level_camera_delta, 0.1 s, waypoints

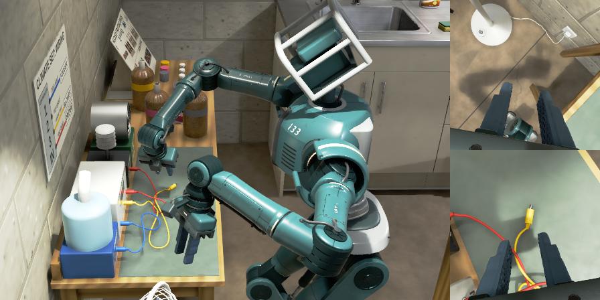R -173 1058 1656, 11 87 48, 97 0 -23, 30. L -74 910 1081, -22 97 -14, -53 0 85, 30. Base. Camera 1162, 1 51 86, 100 -2 0

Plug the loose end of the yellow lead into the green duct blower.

R506509522500517500500 L500501500500501500500 B500500500
